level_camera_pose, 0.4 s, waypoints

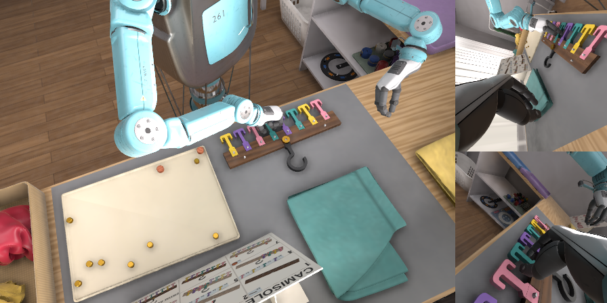R 99 864 572, 8 100 2, 92 -8 39, 11, tips 15 28 124, 16 65 126, 7 43 73. L 422 734 539, 18 86 -47, 86 10 51, 10, tips 15 -34 124, 21 -59 125, 4 -59 125. Base. Camera 880, -4 87 49, 100 5 0
R525716393508600502592492539011t500500500i500500500m500500500 L606683385518586453586510551010t500500500i500500500m500500500 B500500500

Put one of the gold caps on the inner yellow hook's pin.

R524713393507600502592493539011m500500501
